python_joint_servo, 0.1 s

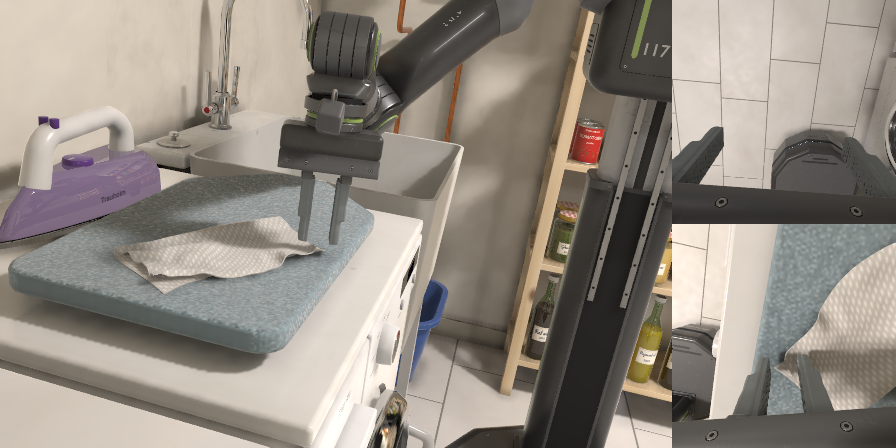R joints 20 41 96 43 -110 -8, 497 -431 74, 6 -1 -100, 29 -96 2, 24. L joints 47 11 66 13 -112 8, 641 234 81, 0 0 -100, 0 -100 0, 110. Torso joints 770. Camera 1178 -245 334, -92 -22 -33, -28 95 11
right.servo_j([0.345, 0.719, 1.676, 0.742, -1.923, -0.140])
right.gripper.move(0.024)
left.servo_j([0.819, 0.185, 1.152, 0.219, -1.949, 0.132])
left.gripper.move(0.110)
torso.move(0.770)

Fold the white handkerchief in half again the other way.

right.servo_j([0.345, 0.702, 1.645, 0.732, -1.915, -0.202])
